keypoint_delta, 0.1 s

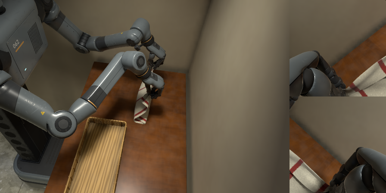R 95 785 674, -7 100 1, 100 7 0, 0, tips 16 36 124, 24 49 124, 6 48 125, -13 47 121. L 112 792 855, -8 100 1, -99 -8 12, 0, tips 16 -37 125, 24 -50 125, 6 -48 125, -13 -48 121. Base. Camera 943, 6 77 63, 100 -8 0

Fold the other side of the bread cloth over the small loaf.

R505506499494500500503501500t503524491i499488495m500494497r499501500 L505506499499500500499501500t503473489i499514494m500506497r500499500 B500500500
